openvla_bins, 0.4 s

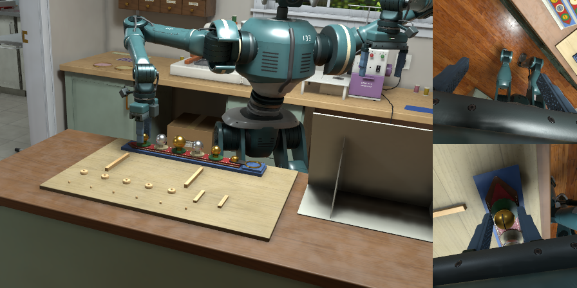R -236 -23 1501, -7 93 35, 32 -31 89, 39. L 494 -215 1394, -6 93 35, -97 2 -24, 110. Base. Camera 581, 6 -93 -35

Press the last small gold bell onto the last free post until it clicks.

129 113 121 128 128 128 194 128 128 128 128 128 128 255 128 128 128
